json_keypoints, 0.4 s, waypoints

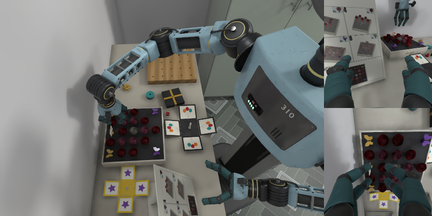R 512 -300 927, -1 -7 -100, -94 34 -1, 28, tips 19 -22 131, 19 22 131, -19 22 131, -19 -22 131. L 275 63 885, 80 -54 -26, -56 -83 0, 112, tips 19 66 131, 19 -66 131, -19 -66 131, -19 66 131. Base. Camera 483 142 1642, -20 -49 -85, -92 39 -1
{"right": {"points": [512.9, -291.9, 1047.2, 534.3, -307.9, 927.8, 489.1, -291.7, 927.1], "thumb": [18.9, -22.1, 130.9], "index": [18.6, 22.1, 131.3], "middle": [-18.6, 22.4, 131.2], "ring": [-18.6, -22.3, 131.2]}, "left": {"points": [179.5, 128.5, 916.8, 238.3, 8.9, 885.5, 312.3, 117.8, 885.4], "thumb": [18.6, 66.1, 131.1], "index": [18.6, -66.1, 131.0], "middle": [-18.6, -66.1, 131.1], "ring": [-18.6, 66.1, 131.0]}, "base": [0.0, 0.0, 0.000]}

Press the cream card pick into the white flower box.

{"right": {"points": [504.7, -288.1, 1053.3, 524.7, -303.8, 933.6, 479.9, -287.7, 933.5], "thumb": [18.9, -21.5, 131.3], "index": [18.6, 21.6, 131.5], "middle": [-18.6, 23.2, 131.5], "ring": [-18.6, -23.0, 131.2]}, "left": {"points": [180.0, 128.5, 916.6, 238.9, 8.9, 885.4, 312.8, 117.9, 885.2], "thumb": [18.6, 66.1, 131.0], "index": [18.6, -66.2, 131.0], "middle": [-18.6, -66.2, 131.0]}, "base": [0.1, 0.0, 0.000]}
